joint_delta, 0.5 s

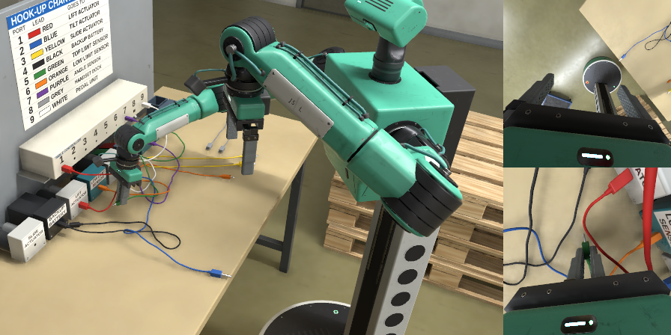R joints 54 38 -63 77 62 -76 5, 697 -284 855, 16 8 -98, 46 -89 0, 11. L joints 131 52 -94 95 119 -115 49, 506 319 1403, 0 0 -100, 0 -100 0, 110. Torso joints 718. Base. Camera 753 1182 1968, -25 -79 -56, -96 25 8

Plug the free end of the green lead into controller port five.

R501518508541499478543489 L501500500501501500501500 B500500500
